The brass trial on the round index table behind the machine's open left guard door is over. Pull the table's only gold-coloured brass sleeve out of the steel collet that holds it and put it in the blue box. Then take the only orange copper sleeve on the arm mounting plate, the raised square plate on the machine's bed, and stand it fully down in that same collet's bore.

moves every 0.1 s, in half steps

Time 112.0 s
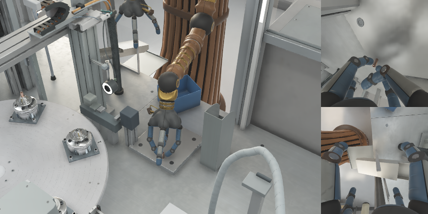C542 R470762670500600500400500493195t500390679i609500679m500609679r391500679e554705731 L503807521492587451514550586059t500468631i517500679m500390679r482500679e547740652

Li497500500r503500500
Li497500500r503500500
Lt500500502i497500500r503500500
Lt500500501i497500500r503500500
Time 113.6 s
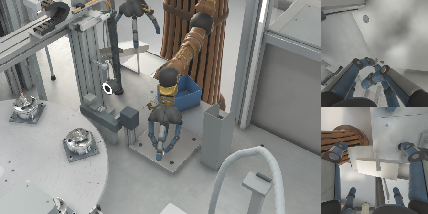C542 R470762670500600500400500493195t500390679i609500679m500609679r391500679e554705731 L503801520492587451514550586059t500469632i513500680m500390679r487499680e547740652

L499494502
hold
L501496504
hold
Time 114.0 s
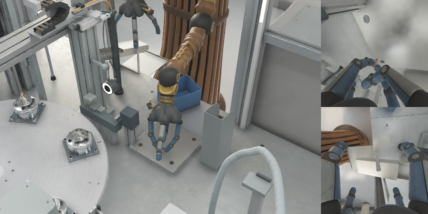C542 R470762670500600500400500493195t500390679i609500679m500609679r391500679e554705731 L503800520492587451514550586059t500468632i513500680m500390679r487499680e547740652

hold
hold
L499484502
L496464501500502500500
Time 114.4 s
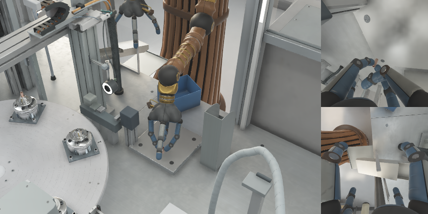C542 R470762670500600500400500493195t500390679i609500679m500609679r391500679e554705731 L503798521492587451514550586059t500468632i513500680m500390679r487499680e547740652

L485438498500506500500
L472418495500508500500
L452408493502510499500
L439410488502512499500
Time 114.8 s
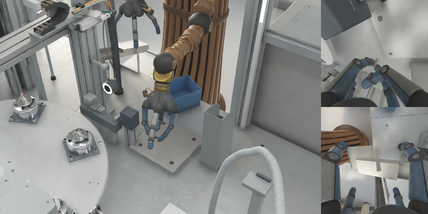C542 R470762670500600500400500493195t500390679i609500679m500609679r391500679e554705731 L495781519489587452520549585059t500469632i513500680m500390679r487499680e545738649

L427418483502516499500
L420424483502518501500
L415428484501518502500
L413434485501518502500
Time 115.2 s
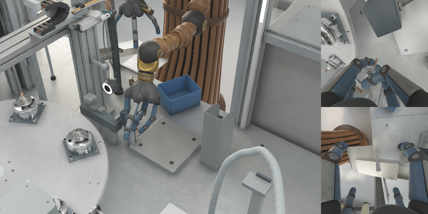C542 R470762670500600500400500493195t500390679i609500679m500609679r391500679e554705731 L477766515482587455531549582059t500468632i513500680m500390679r487499680e537730639

L411436485501520502500e465448449
L409438486499520502500e465444449
L407444488499518502500
L402448492499518502500
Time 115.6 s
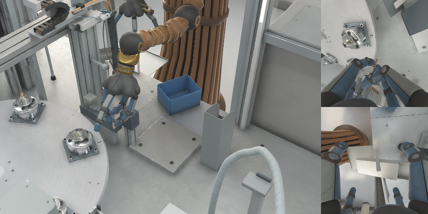C542 R470762670500600500400500493195t500390679i609500679m500609679r391500679e554705731 L456754511475587458541549577059t500468632i513500680m500390679r487499680e529718629

L399454495499516502500
L397460495499514502500
L398470497499514502500
L402480500499512502500
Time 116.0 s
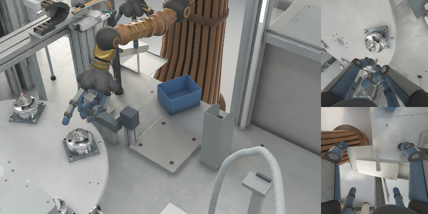C542 R470762670500600500400500493195t500390679i609500679m500609679r391500679e554705731 L434747510470587461549550572059t500469632i513500680m500390679r487499680e517704622

L432504500
L463526502499504502500
L488534503
L499528504
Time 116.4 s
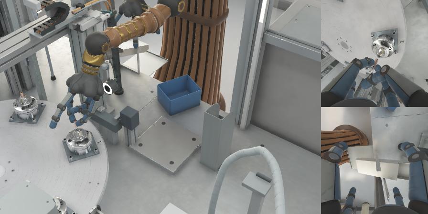C542 R470762670500600500400500493195t500390679i609500679m500609679r391500679e554705731 L426752509468587461551550570059t500468632i513500680m500390679r487499680e512697620

L502516506
hold
L499500504
hold
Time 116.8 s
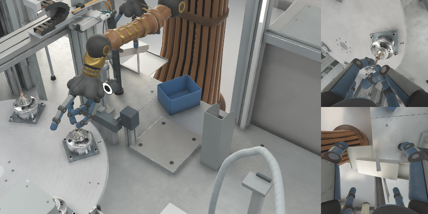C542 R470762670500600500400500493195t500390679i609500679m500609679r391500679e554705731 L426754509468586461550550570059t500468632i513500680m500390679r487499680e512697620

hold
hold
hold
hold
L504496505
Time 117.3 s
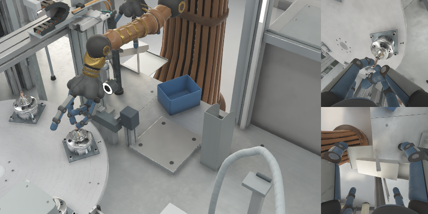C542 R470762670500600500400500493195t500390679i609500679m500609679r391500679e554705731 L426754509468586461550550570059t500469632i513500680m500390679r487499680e512697620

hold
L501496504
hold
hold
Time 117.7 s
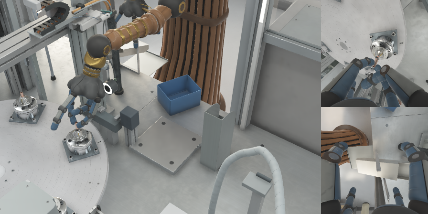C542 R470762670500600500400500493195t500390679i609500679m500609679r391500679e554705731 L426754509468586461550550570059t500468632i513500680m500390679r487499680e512698620

L499502502
L499508502
L499512504
L499512504
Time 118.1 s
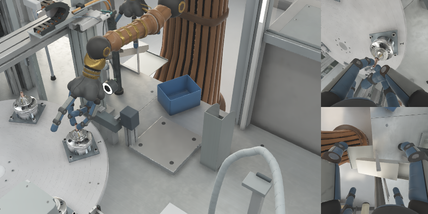C542 R470762670500600500400500493195t500390679i609500679m500609679r391500679e554705731 L426756509468586461550550570059t500468632i513500680m500390679r487499680e512697620

L499510504
L501508504
hold
L501500504
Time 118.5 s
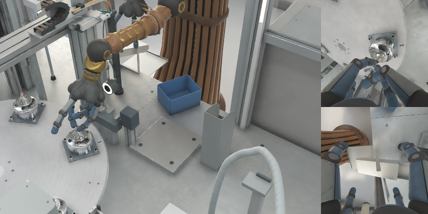C542 R470762670500600500400500493195t500390679i609500679m500609679r391500679e554705731 L426758509468586461550550570059t500469632i513500680m500390679r487499680e512698620

hold
hold
hold
hold
Li503500500r497500500
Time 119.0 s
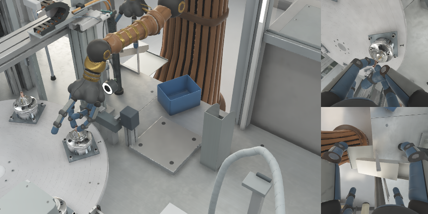C542 R470762670500600500400500493195t500390679i609500679m500609679r391500679e554705731 L426758509468586461550550570059t500469632i513500680m500390679r487499680e512697620

Lt500500499
Li503500500r497500500
Li503500500r497500500
Li503500500r497500500
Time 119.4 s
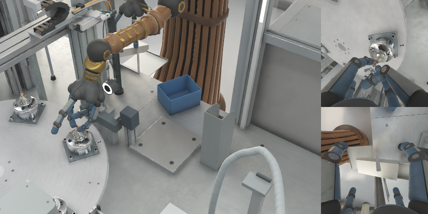C542 R470762670500600500400500493195t500390679i609500679m500609679r391500679e554705731 L426758509468586461550550570059t500468631i517500680m500390679r483499680e512697620

Lt500500501i503500500r497500500
Lt500500501i503500500r497500500
Lt500500499i503500500r497500500
Lt500500499i503500500r497501500
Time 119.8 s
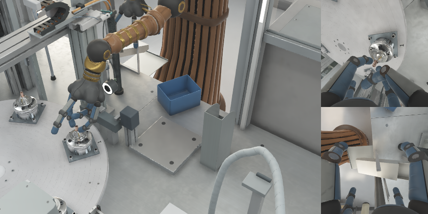C542 R470762670500600500400500493195t500390679i609500679m500609679r391500679e554705731 L426758509468586461550550570059t500468631i520500679m500390679r480499680e512697620

Li503500500r497501500
Li503500500r497500500
Lt500500501i503500500r497500500
L501494504t500500502i503500500r497500500
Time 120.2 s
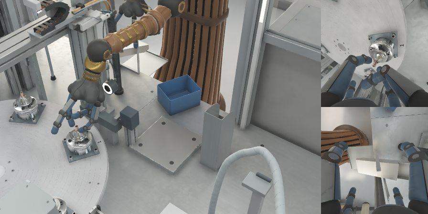C542 R470762670500600500400500493195t500390679i609500679m500609679r391500679e554705731 L426758509468586461550550570059t500468631i524500679m500390679r476500679e512697620

L501482504i503500500r497500500
L502468506t500500499i503500500r497500500
L502450508i503500500r497500500
L508434514i503500500r497500500
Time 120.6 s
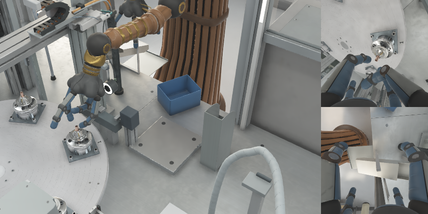C542 R470762670500600500400500493195t500390679i609500679m500609679r391500679e554705731 L426750510468586461550551570058t500468631i527500679m500390679r473500679e512698621

L518424528i503500500r497500500
L527424538t500500501i503500500r497500500
L526442534t500500501i503500500r497500500
L517464524t500500499i503500500r497500500
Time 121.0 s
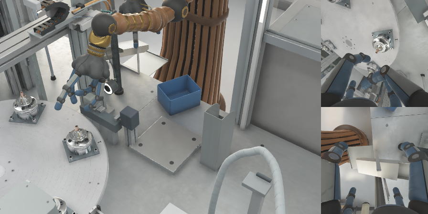C542 R470762671500600500400500493195t500390679i609500679m500609679r391500679e554705731 L432736517468586460550551570059t500468631i530500679m500390679r470500679e516705624

L508484512t500500499i503500500r497500500
Li503500500r497500500
Li503500500r497500500
L501498504t500500501i503500500r497500500
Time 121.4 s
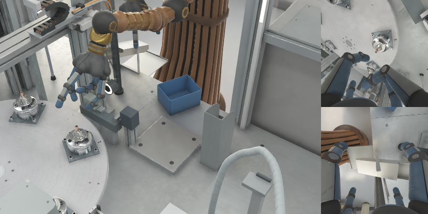C542 R470762670500600500400500493195t500390679i609500679m500609679r391500679e554705731 L432736517468586461550551570058t500468630i534500679m500390679r466500679e516705624

Lt500500502i503500499r497500499
Li503500499r497500499
Lt500500499i503500499r497500499
Li503500499r497500499
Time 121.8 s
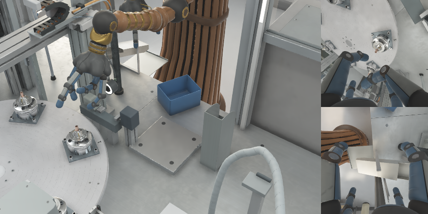C542 R470762670500600500400500493195t500390679i609500679m500609679r391500679e554705731 L432736517468586461550550570058t500468631i537500678m500390679r463500678e516706624

Li504500500r496500500
Li505500500r495500500
Lt500500501i506500501r495500501
Li506500501r495500501
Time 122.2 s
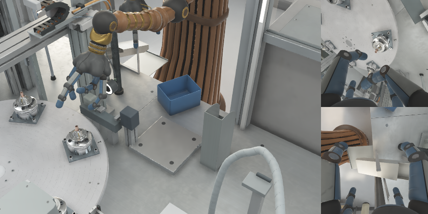C542 R470762670500600500400500493195t500390679i609500679m500609679r391500679e554705731 L432736517468586461550550570059t500468631i543500678m500390679r458500678e516705624

Lt500500499i506500501r494500501
Lt500500499
Li502500500r497500500
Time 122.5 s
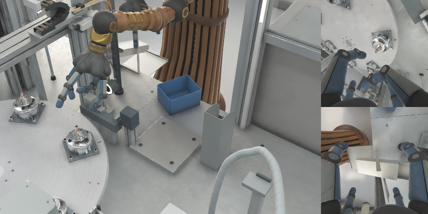C542 R470762670500600500400500493195t500390679i609500679m500609679r391500679e554705731 L432736517468586461550550570058t500468630i547500679m500390679r453500679e516705624

hold
Lt500500501
done
